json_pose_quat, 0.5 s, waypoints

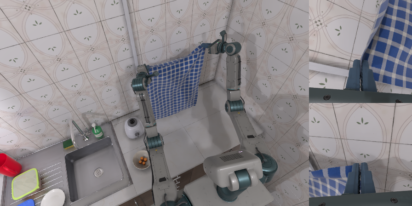R 833 -400 1530, 90 32 -29, 34 -94 0, 2. L 829 7 1511, 80 -54 -26, -38 -13 -92, 2. Camera -10 277 2236, 60 -20 -77, -41 -91 -8
{"right": {"position": [0.833, -0.400, 1.530], "rotation": [0.103, -0.792, -0.138, -0.586], "gripper": 0.002}, "left": {"position": [0.829, 0.007, 1.511], "rotation": [0.195, -0.481, 0.631, -0.576], "gripper": 0.002}}

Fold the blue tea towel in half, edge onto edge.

{"right": {"position": [0.821, -0.400, 1.514], "rotation": [0.099, -0.793, -0.132, -0.586]}, "left": {"position": [0.819, 0.006, 1.495], "rotation": [0.188, -0.480, 0.633, -0.578], "gripper": 0.000}}
